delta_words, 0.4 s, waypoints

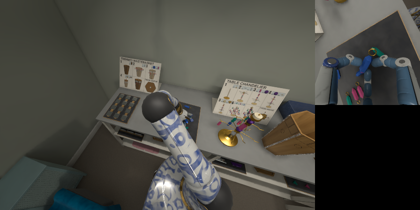R 214 712 398, 48 88 1, -85 47 -24, 23, tips 0 -21 132, 16 9 131, -16 10 132. Base. Head 20 52. Camera 1607, 0 79 62, 100 0 0

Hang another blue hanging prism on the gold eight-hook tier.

R right 75 up 20 near 54 tipnear 20 ccw 27 tipright 18 close 3t500501499i500499500m501499499 B500500500
